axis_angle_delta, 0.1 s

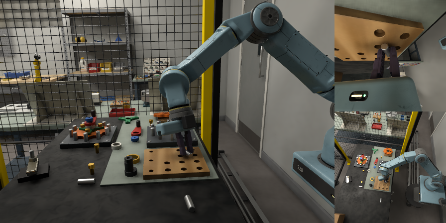R 597 67 30, -16 32 -93, -90 -44 0, 13. Base. Camera 685 692 318, -5 -96 -27, -100 6 -3

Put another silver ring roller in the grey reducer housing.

position: 0.0 0.0 0.5; gripper: 0.0
